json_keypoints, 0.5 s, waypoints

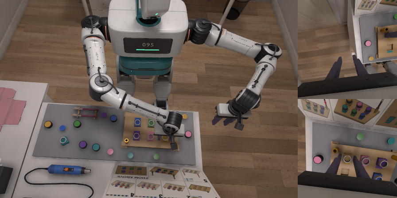R 466 95 41, 0 0 -100, -6 -100 0, 48. L 415 350 131, 0 0 -100, -6 -100 0, 45. Base. Camera 706 -35 989, -43 5 -90, 2 100 5
{"right": {"points": [466.0, 94.9, 160.6, 468.1, 128.6, 40.5, 463.9, 61.0, 40.6]}, "left": {"points": [415.5, 350.2, 250.9, 413.3, 317.6, 130.9, 417.3, 382.3, 130.8]}, "base": [0.0, 0.0, 0.000]}

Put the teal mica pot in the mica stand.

{"right": {"points": [465.0, 74.7, 210.5, 467.9, 109.1, 90.6, 463.5, 40.5, 90.5]}, "left": {"points": [416.2, 350.0, 251.0, 414.0, 317.5, 131.1, 417.9, 381.6, 130.9]}, "base": [-0.2, 0.0, 0.000]}
